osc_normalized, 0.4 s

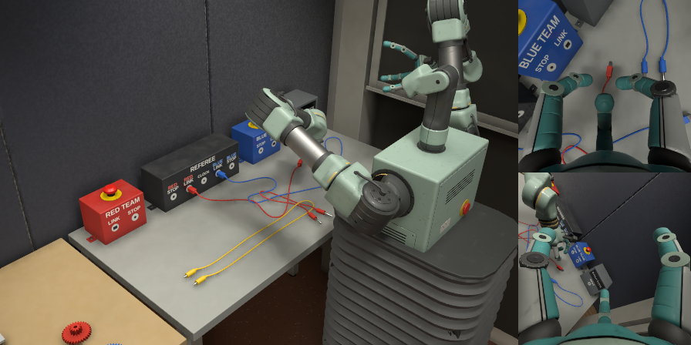R 347 -312 386, 82 56 -7, 55 -76 36, 142, tips 0 -82 147, 71 41 147, -71 41 147. L 537 -151 99, 51 -45 -73, -52 -84 16, 35, tips 0 27 139, 25 -14 146, 18 10 95. Base. Camera -474 1165 1027, 57 -63 -53, -73 -68 1

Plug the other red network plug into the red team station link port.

[-0.003, 0.000, 0.001, 0.000, 0.000, 0.000, -1.00, 0.000, 0.000, 0.000, 0.000, 0.000, 0.000, 0.000, 0.000, 0.000, 0.030, -0.033, -0.076, 0.000, 0.000, 0.000, 0.51, 0.000, 0.000, 0.000, 0.000, 0.000, 0.000, 0.000, 0.000, 0.000, 0.000, 0.000, 0.000]
